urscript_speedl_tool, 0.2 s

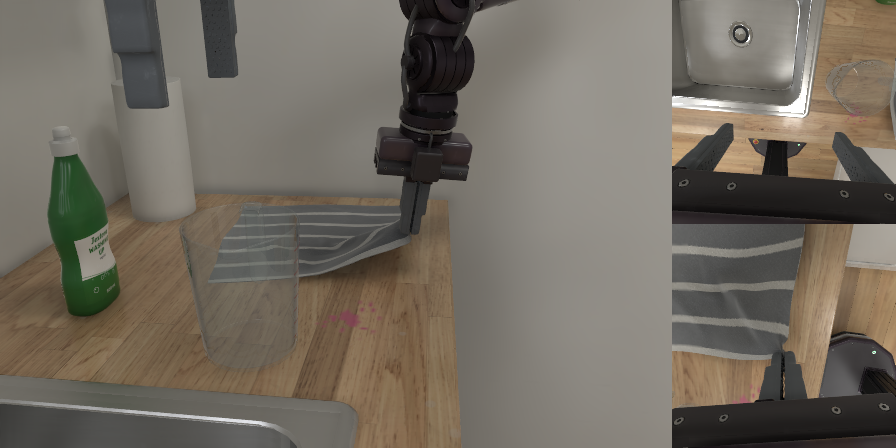R 89 285 717, -12 99 9, 99 12 4, 2. L -92 44 376, 0 100 0, 16 0 99, 110. Camera 360, -1 37 93, 100 3 0

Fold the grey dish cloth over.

speedl(in_tool([0.016, -0.117, -0.148, 0.45, 0.28, 0.00]), a=5) # right
rq_move(255) # right
speedl(in_tool([0.000, 0.000, 0.000, 0.00, 0.00, 0.00]), a=5) # left
rq_move(0) # left
